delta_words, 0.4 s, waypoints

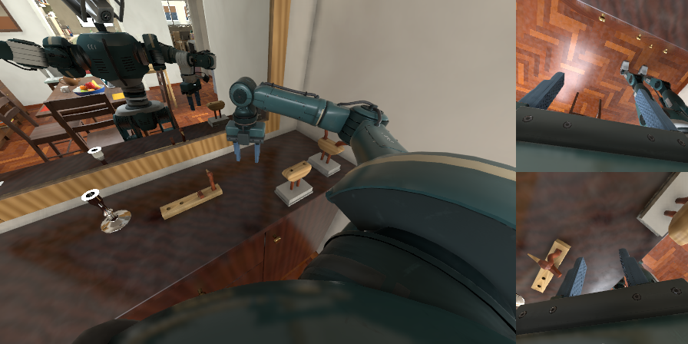R -35 351 462, 1 100 -1, 99 -1 -14, 52. L -548 246 -212, 0 100 0, 76 0 65, 110. Base. Head -41 42. Camera 525, 0 67 74, 100 0 0

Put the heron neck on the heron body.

R left 93 down 10 near 1 ccw 26 L right 0 E500500
